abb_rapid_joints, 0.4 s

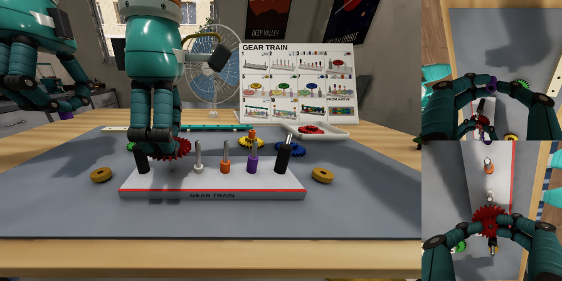R joints 122 31 -88 107 97 -75 -80, 378 63 69, 1 2 -100, -100 0 -1, 19, tips 0 -22 130, 12 15 131, -12 14 131. L joints 88 77 -54 118 -80 98 63, 416 237 111, -12 0 -99, 99 -1 -12, 6, tips 0 14 129, 12 -9 130, -12 -8 130. Torso joints 409. Base. Head 0 26. Camera 191 0 169, 90 0 -44, 0 -100 0
T_ROB_R: MoveAbsJ [122.0,31.3,-88.3,106.6,96.9,-74.6,-80.3], vmax, fine, tool0;
T_ROB_R: g_MoveTo 18.9;
T_ROB_R: Set_thumb [0.0,-21.8,129.5];
T_ROB_R: Set_index [11.5,14.6,130.5];
T_ROB_R: Set_middle [-11.5,13.9,130.9];
T_ROB_L: MoveAbsJ [88.3,76.5,-53.8,118.3,-79.9,98.1,63.1], vmax, fine, tool0;
T_ROB_L: g_MoveTo 6.0;
T_ROB_L: Set_thumb [0.0,14.3,129.4];
T_ROB_L: Set_index [11.5,-9.4,130.3];
T_ROB_L: Set_middle [-11.5,-8.1,130.0];
Set_torso [409.0];
Set_base [0.0,0.0,0.0];
Set_head [0.1,25.9];

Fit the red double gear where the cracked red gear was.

T_ROB_R: MoveAbsJ [118.8,29.5,-90.6,105.8,92.9,-72.5,-79.4], vmax, fine, tool0;
T_ROB_R: g_MoveTo 4.2;
T_ROB_R: Set_thumb [0.0,-18.7,128.1];
T_ROB_R: Set_index [11.5,12.5,129.4];
T_ROB_R: Set_middle [-11.5,11.2,129.5];
T_ROB_L: g_MoveTo 0.0;
T_ROB_L: Set_thumb [0.0,11.5,128.2];
T_ROB_L: Set_index [11.5,-6.7,128.8];
T_ROB_L: Set_middle [-11.5,-6.8,129.5];
Set_head [0.2,25.8];
